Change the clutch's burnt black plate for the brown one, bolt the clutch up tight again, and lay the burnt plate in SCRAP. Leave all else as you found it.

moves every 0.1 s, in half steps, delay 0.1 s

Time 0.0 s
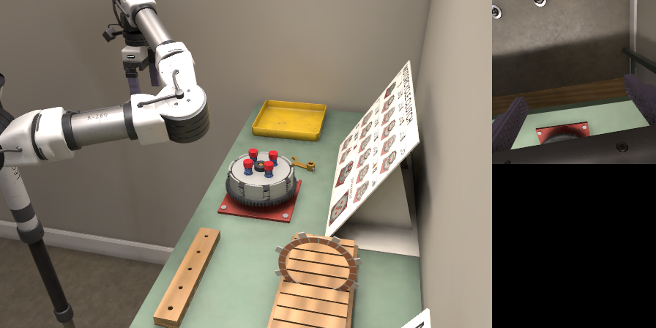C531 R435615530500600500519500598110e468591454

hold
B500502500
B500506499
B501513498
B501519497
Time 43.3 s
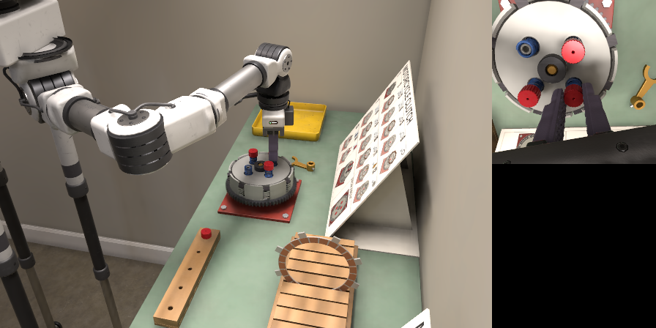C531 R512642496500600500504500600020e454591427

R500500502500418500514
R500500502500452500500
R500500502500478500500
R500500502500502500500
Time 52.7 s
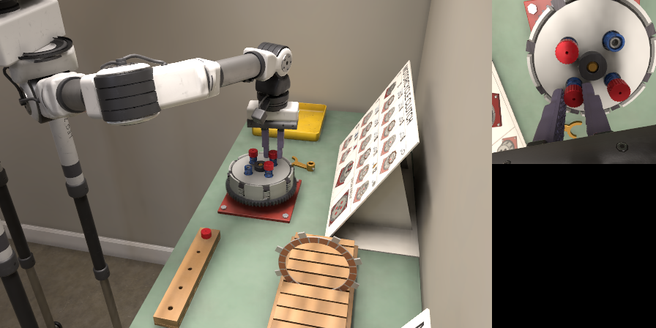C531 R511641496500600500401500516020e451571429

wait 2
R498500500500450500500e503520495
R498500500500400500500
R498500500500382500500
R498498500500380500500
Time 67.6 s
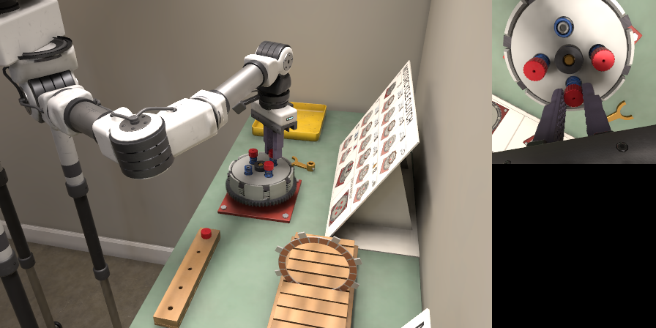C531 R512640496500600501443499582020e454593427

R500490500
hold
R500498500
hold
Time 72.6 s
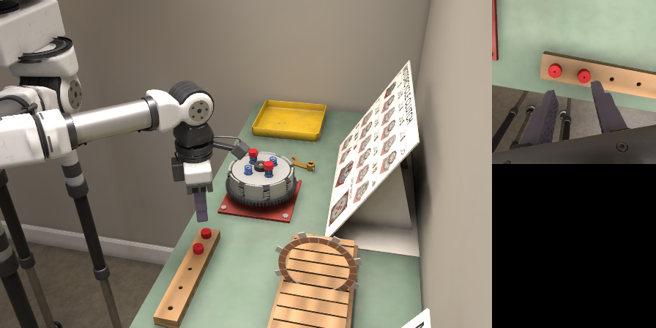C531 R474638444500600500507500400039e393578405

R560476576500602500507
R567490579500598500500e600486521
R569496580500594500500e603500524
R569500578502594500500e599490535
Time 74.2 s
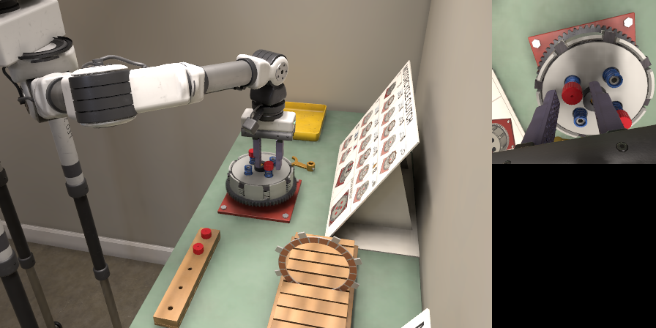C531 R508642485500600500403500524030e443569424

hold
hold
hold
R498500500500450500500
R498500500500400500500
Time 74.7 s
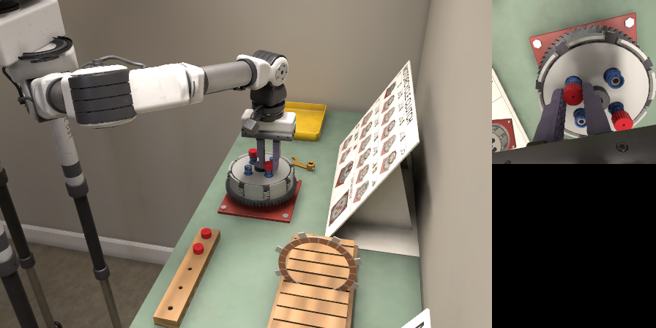C531 R508642485500600500402500520021e443569424

R500500500500384500500
R502500500500382500500
R502500500500382500500
R504500499500382500500e503530493
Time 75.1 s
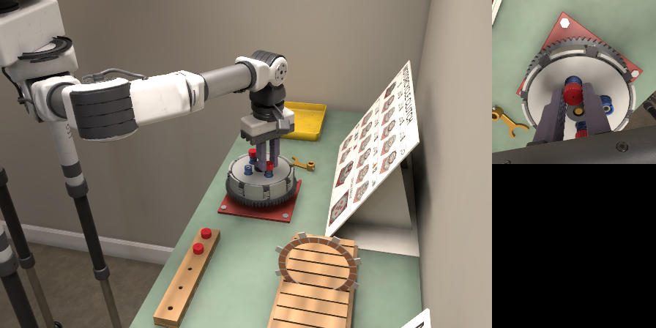C531 R508642485500600500415500447021e444574422

R504500499500382498500
R506500501500382498500
R506500501500382498500
R507500503500382498500
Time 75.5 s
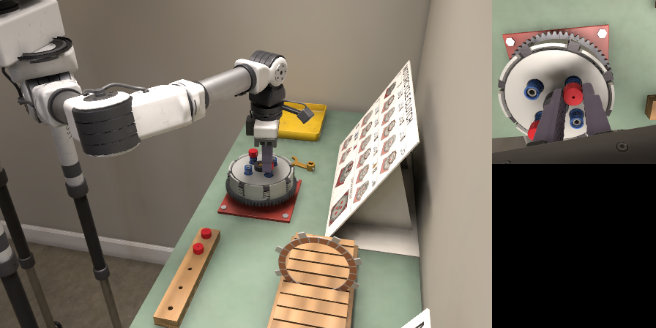C531 R508642484500600500500500400021e444579421

R507500503500382498500
R507500505502382498500
R505500505502382500500
R505502507502380500500
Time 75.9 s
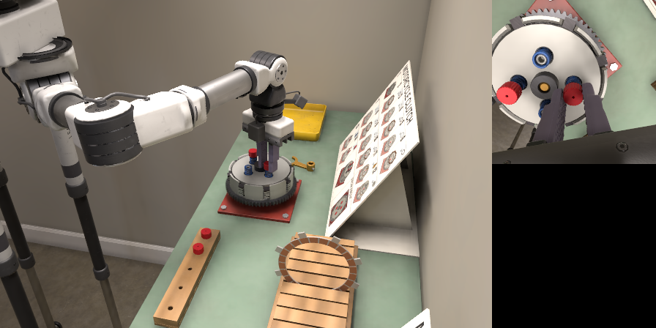C531 R508642484500600500577500437021e444583420

R504502510502380500500
R502502510502382500500
R502502510502382500500e506524501
R500502510502382500500
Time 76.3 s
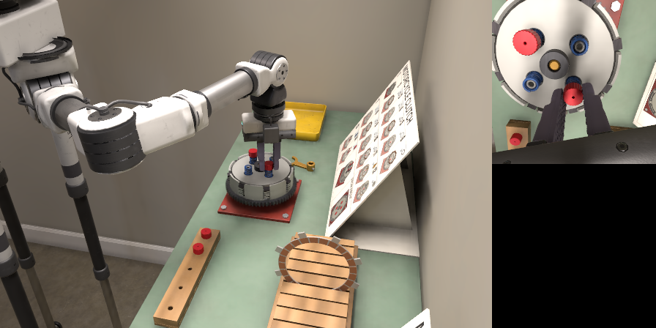C531 R509642484500600499600500510021e445586420

R500502510502382500500
R497500509502380502500
R497500509500380502500
R497500507500382502500
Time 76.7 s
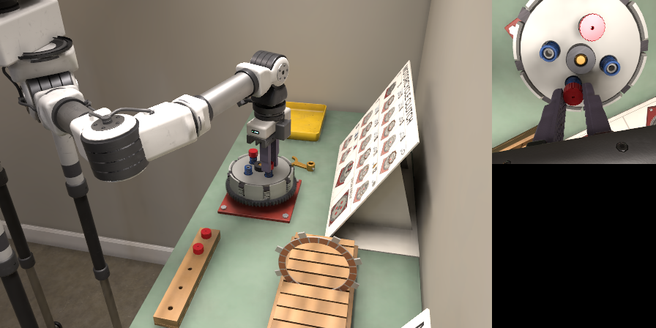C531 R509642484501600500545500589021e445589420

R495500507500382502500
R495500505500386502515
R495500505500416502514
R494500503500452502500
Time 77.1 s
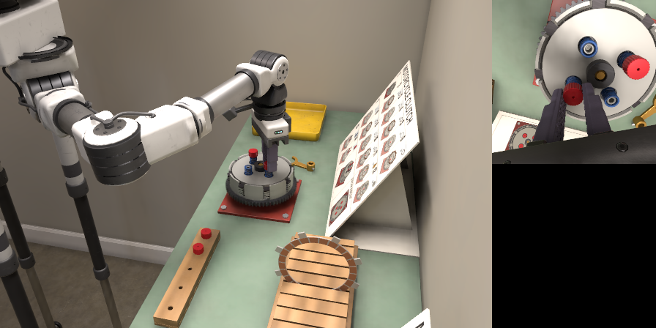C531 R509642485501600500463500593021e446591420

R496500501500480502500
R500500498500502500500
R502500500500548500500e500500500
R500500500500594500500
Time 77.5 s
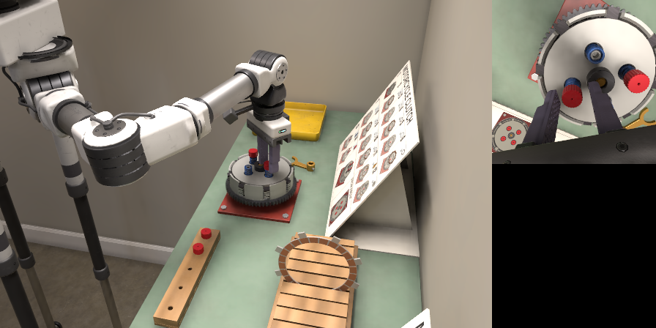C531 R508642485500600500456500590035e446592420

R500500500500616500500
R500500500500618500500
R500500502500618500500e500496500
R500500500500618500500
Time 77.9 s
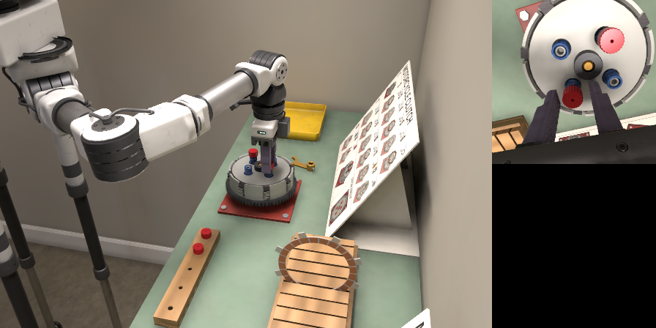C531 R509642485500600500539500592035e445590420

R502500500500618500500
R500498500502618500500
R500500502502618500500
R500502502500618500500
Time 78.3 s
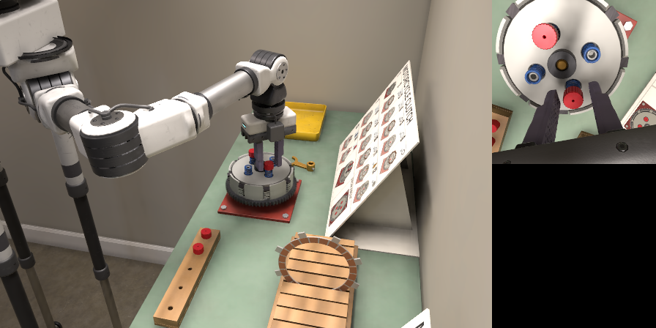C531 R509641485500600500596499527035e445588420

R500500500500618500500
R500500498500618500500
R500500498500618500500
R500500500500618500500
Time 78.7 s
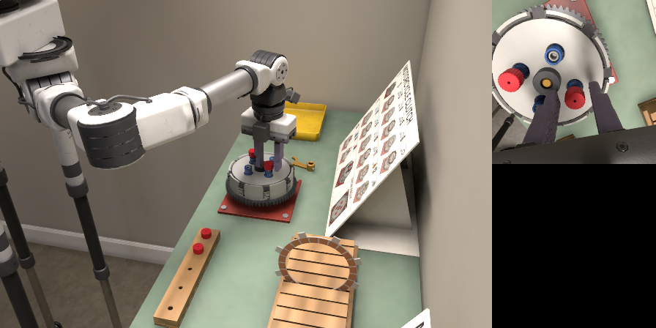C531 R509642485500600500587500452035e445584420

R500498500500618500500e498490500
R500500500502618500500
R500500500500616500500
R500500500500616500500
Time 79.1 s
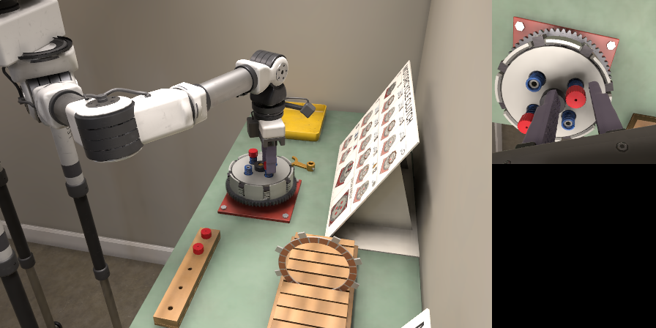C531 R509642485500600500506500400035e444581421

R500500500500618500500
R500500500500618500500
R500500500500618500500
R500500500500618500500
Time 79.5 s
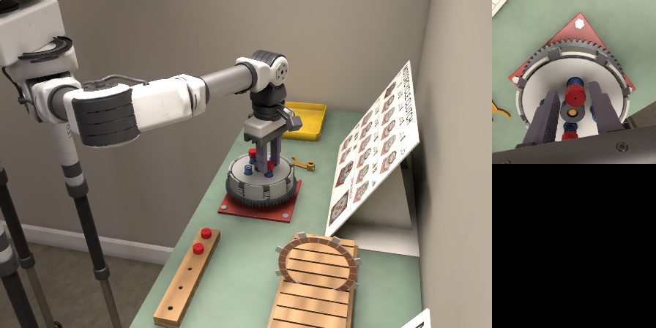C531 R509642485500600500434500425035e444576422

R500500500500618500500
R500500500500612500466
R500500500500582500500e499488504
R500500500500548500500
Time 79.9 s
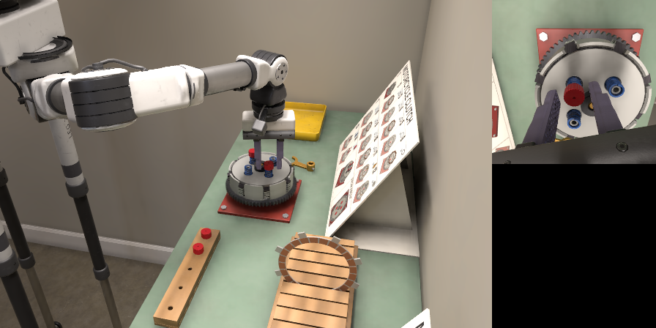C531 R509642485500600500400500502035e443570423

R500500500500522500500
hold
hold
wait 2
R500500500500450500500
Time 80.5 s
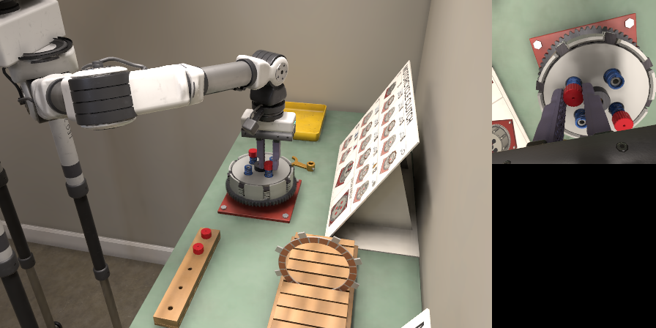C531 R508642485500600500403500525020e443570424

R500500500500400500500
R500500500500382500500
R502500500500382500500
R502500500500382500500
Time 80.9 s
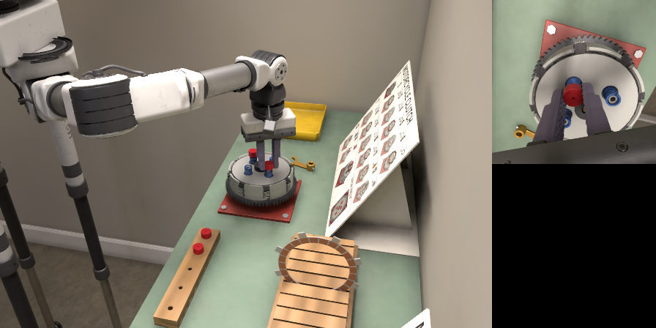C531 R508642485500600500406500466020e444573422

R502498500500382500500
R504498499500382500500
R504498499500382500500
R504498501500382500500e506526497
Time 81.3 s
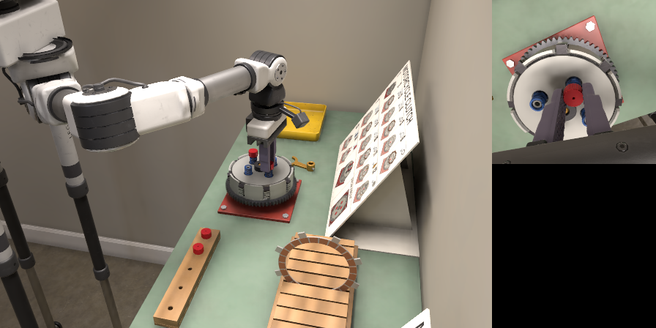C531 R508642484500600500467500405020e444578421

R505498503500382500500
R505498503500382498500
R505500503502382498500
R503500506502382500500
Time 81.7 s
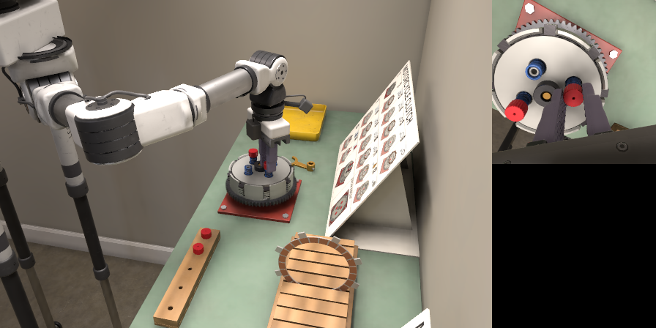C531 R508642484500600500543500410020e444583420

R503500506502382500500
R503500506502382500500
R501500506502382500500
R501500506502382500500
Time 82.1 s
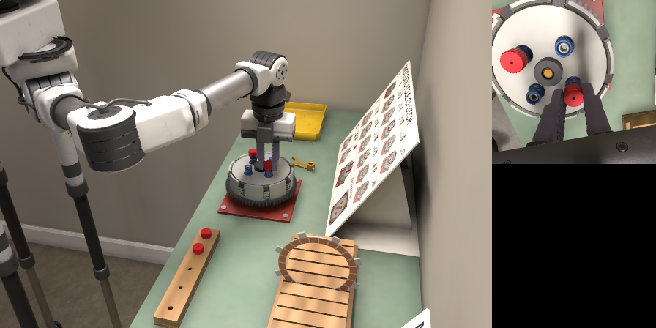C531 R509642484500600500599500488020e445586420

R499500506502382500500
R499500506502382500500e504520501
R499500506502380500500
R499500506500380500500
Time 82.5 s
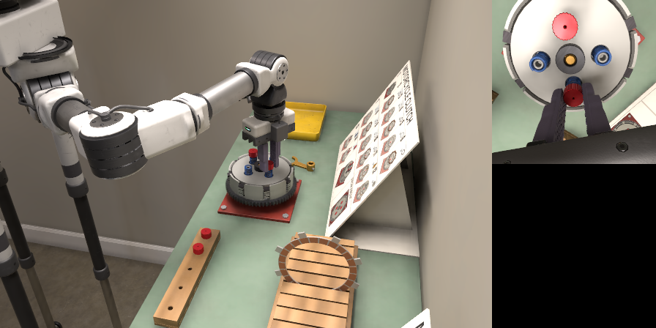C531 R509642484500600500572500569020e445589420

R499500504500382502500
R497500505500382502500
R497500505500388500515
R498498502500418500514
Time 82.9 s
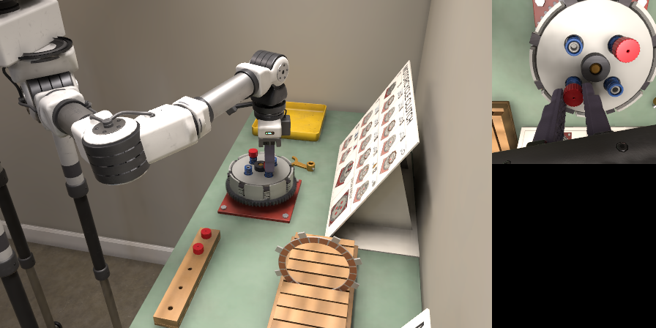C531 R509642484500600500491500600020e446591420

R498498502500452502500
R498500502500478500500
R500502500500502500500
R500500500500548500500
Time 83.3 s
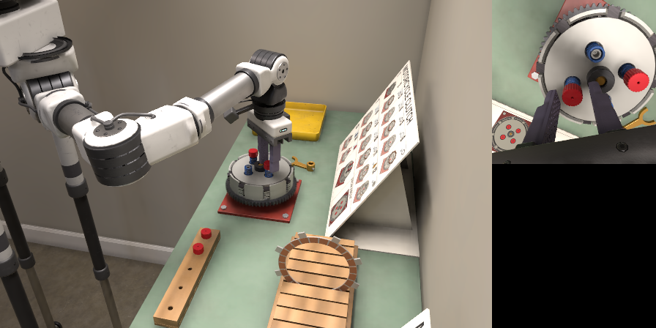C531 R509641485500600500450500587034e446592420

R500500500500594500500e500498500
R500500500500614500500
R500500500500618500500
R500498498500618500500
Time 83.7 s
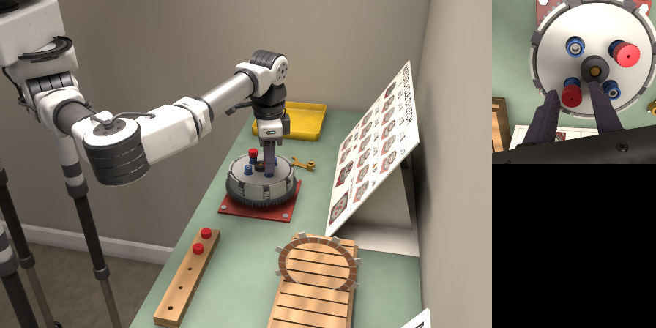C531 R509642485500600500495500600034e446591420

R500498498500618500500
R500500500502618500500
R500500500502618500500
R498500500500618500500e498496498
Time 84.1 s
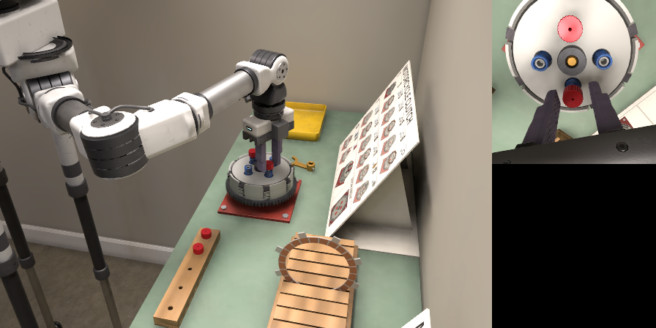C531 R509641485500600500582500558034e445588420

R498502500500618500500
R500502502502618500500
R502500500500618500500
R500498500500618500500
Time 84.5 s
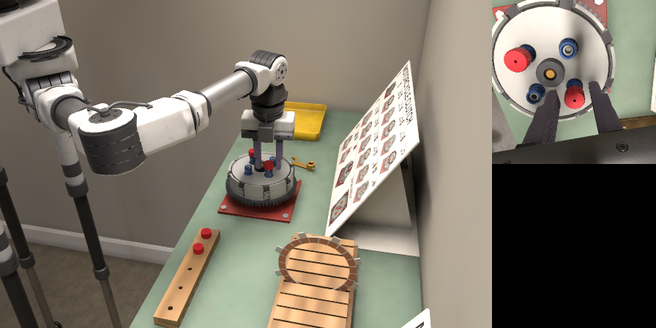C531 R509642485501600500596500472034e445586420

R500500500500618500500
R500502500500618500500
R500500500500618500500
R500500500502618500500
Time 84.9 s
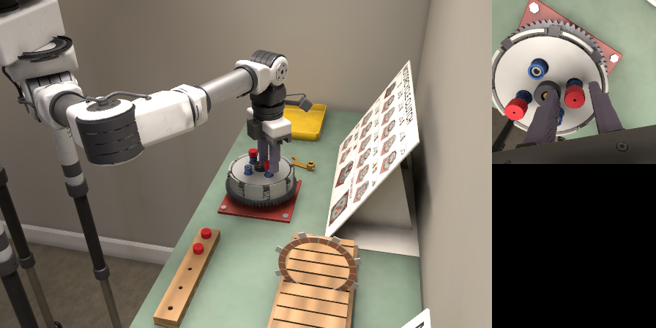C531 R509642484500600500539500408034e445582421

R500500498500618500500
R500498500500616500500
R500498500500616500500
R500500500500618500500
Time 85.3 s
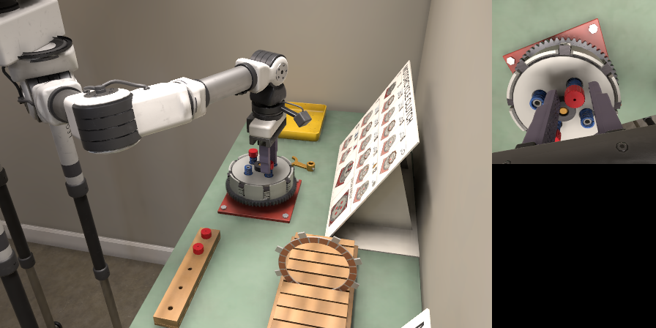C531 R508641484500600500453500412034e444577421

R500500500500618500500e499482506
R500500502500618500500
R500500500500612500466
R500498500500582500500
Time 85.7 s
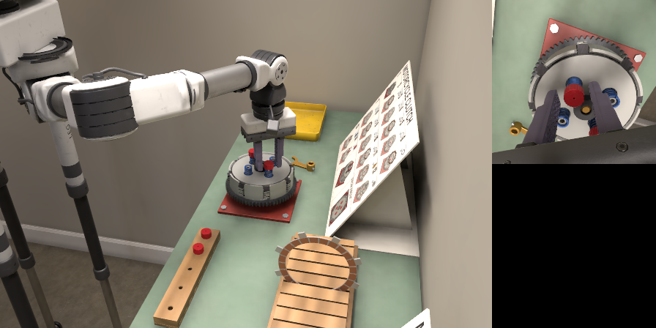C531 R508642485500600500402500482034e444573423

R500500500500548500500
R500502498500522500500
hold
hold
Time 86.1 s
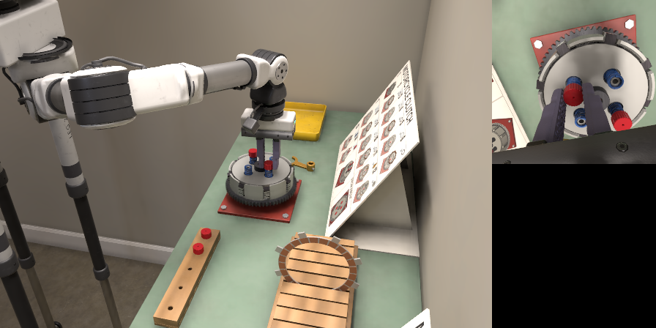C531 R508641485500600500403500523021e443569424

hold
hold
R500502498500450500500
R500502498500400500500
R500502498500382500500
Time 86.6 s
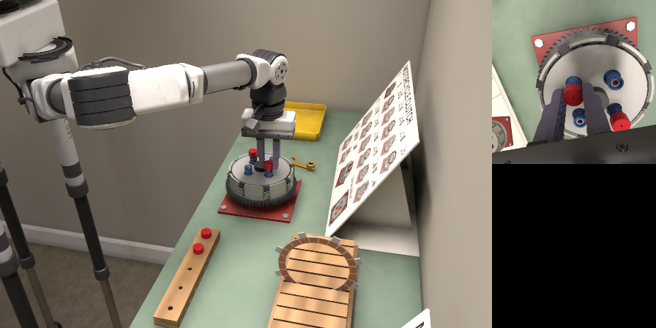C531 R508641485500600500401500510020e443570423

R500502498500380500500
R502502498500380500500e503532491
R502502498500380500500
R504502499500382500500
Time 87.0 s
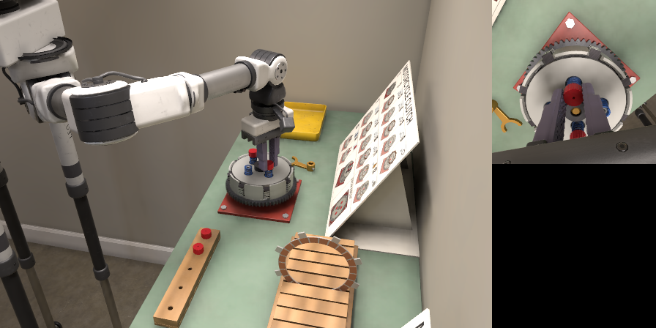C531 R508641485500600500422500438020e444576421

R504502501500382500500
R504502501500380500500
R504502501500380500500
R504502501500380498500
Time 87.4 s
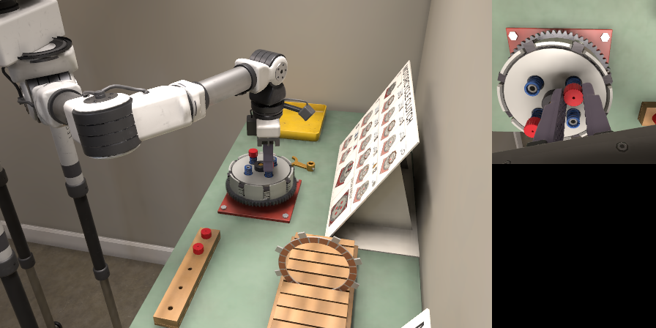C531 R508641484500600500510500400020e444581421

R504502501500380498500
R503502504500380500500
R503502504500380500500e504526497
R503502506502380500500
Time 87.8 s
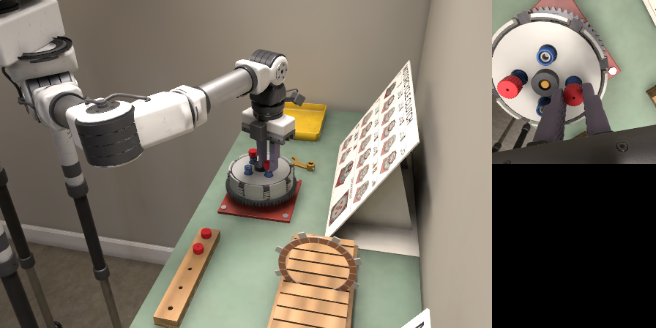C531 R508641484500600500584500445020e445584420

R501502506502380500500
R501502506502378500500
R499502506502378500500
R499502506502380500500
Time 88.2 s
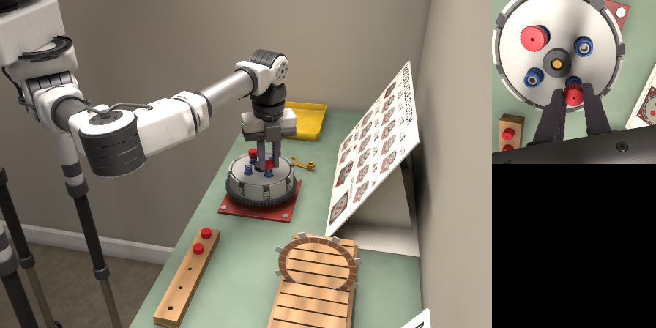C531 R509641484500600500598500520020e445588420

R497502505500380500500
R497502505500380502500
R497500505500380502500
R497500505500380502500
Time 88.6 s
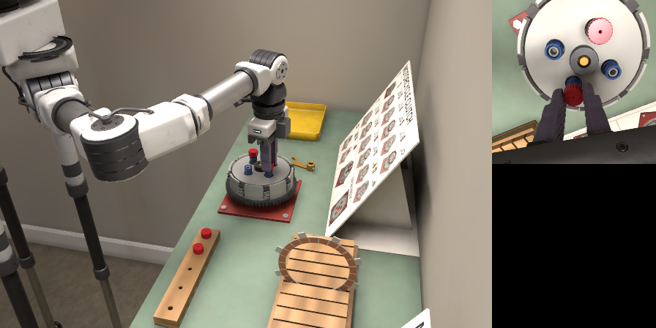C531 R509641484501600500536500593020e445590420

R497500505500386502514e502516500
R497500505500416502500
R498500502500450502500
R498502502500476500500
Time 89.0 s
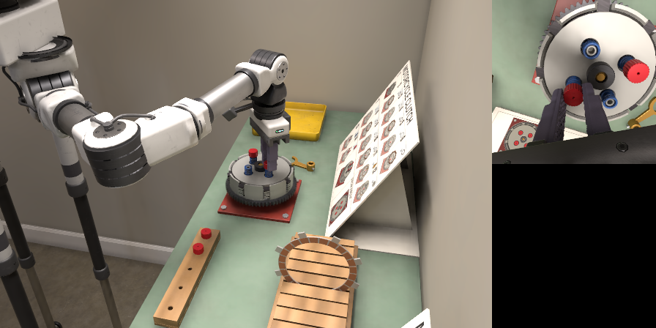C531 R509641485500600500460500592020e446592420

R498500502500500500500
R500500500500548502500
R500500500500594502500
R500500500500614500500
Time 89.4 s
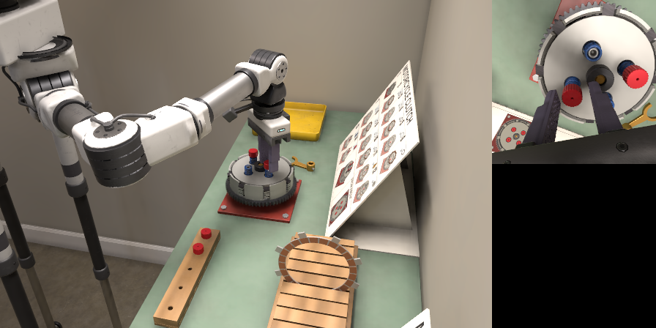C531 R509641485500600500465500594034e446592420

R500500498500616500500
R500500498500618500500
R500500500500618500500e498498498
R500500500500618500500
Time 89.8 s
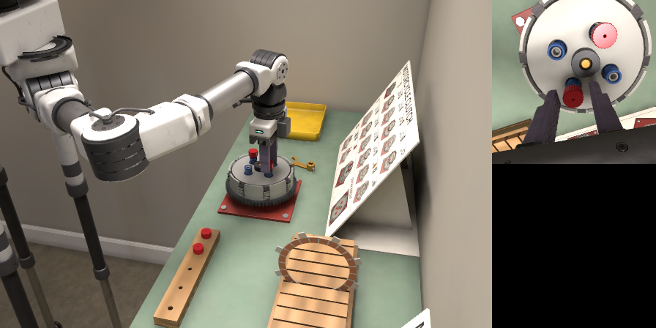C531 R509641485500600500549500587034e445589420

R500500500502618500500
R500498500500618500500
R498500500500618500500
R500500500500618500500
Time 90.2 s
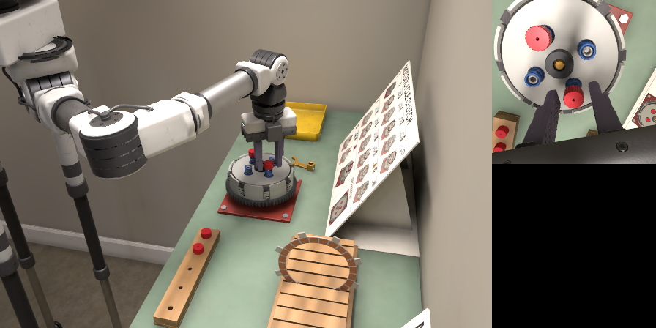C531 R509641484500600500599500516034e445588420

R500500500500618500500
R502500500500618498500
R500500500500618498500
R500500500502618500500
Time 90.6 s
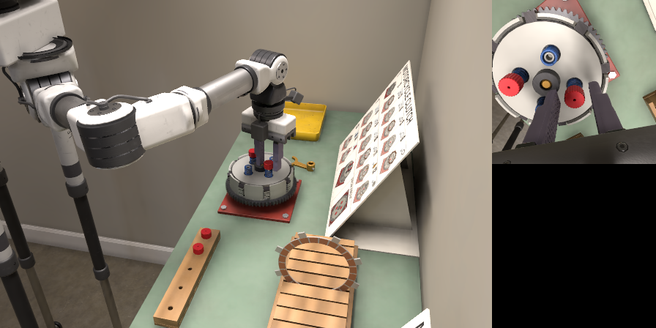C531 R509641484500600500582500442034e445584420

R500500500502618500500e498492500
R500500500500618500500
R500500500500616500500
R500500500500616500500
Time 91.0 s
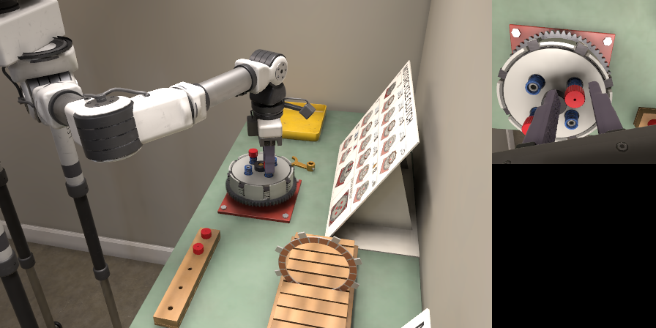C531 R508641484501600500495500400034e444581421

R500500500500618500500
R500500500500618500500
R500500500502618500500
R500500500502618500500
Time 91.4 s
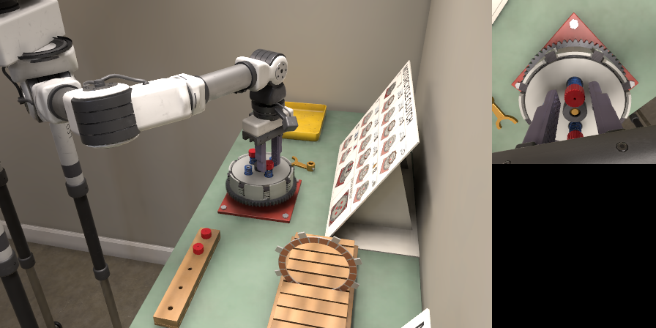C531 R508641485500600499419500441034e444575422

R500500500500612500466
R500498500500582500500
R498498502500548500500
R498500500500522500500e500502500
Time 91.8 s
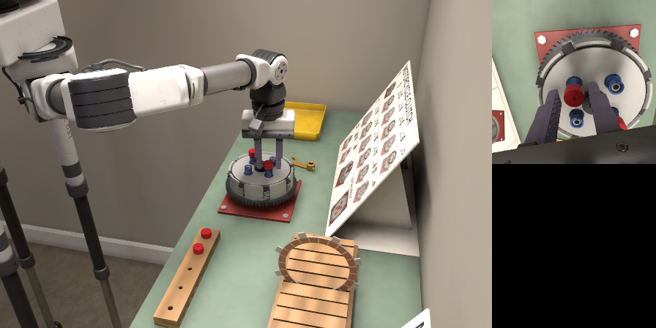C531 R509641485501600500401501515025e443570423

hold
hold
hold
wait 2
R498500500500450500500
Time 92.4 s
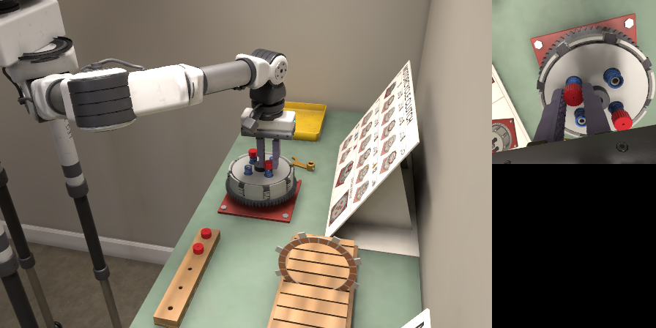C531 R508641485501600500403501525020e443570423

R498502500500400500500
R500502500500382500500
R500500500498380500500
R500500500498380500500
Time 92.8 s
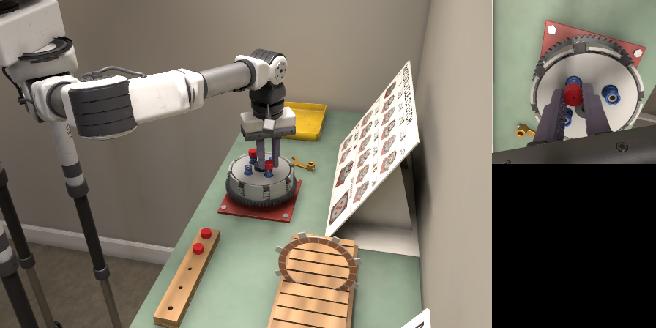C531 R508641485501600500402501478020e443574422

R502500500500382500500
R502500500500382500500
R502500502498382500500e506528497
R502500502498382500500
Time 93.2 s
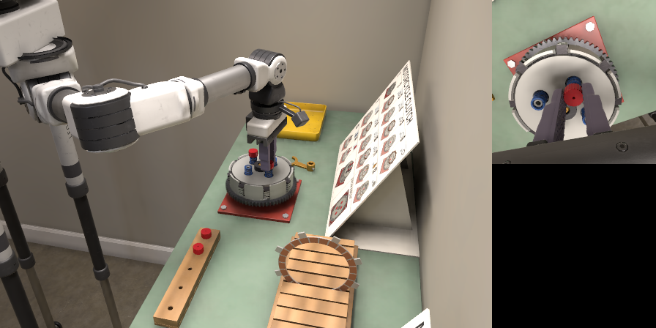C531 R508641484501600500467500406020e444578421

R502500502500382500500
R503500504500380500500
R503502504500380500500
R503502504500382500500
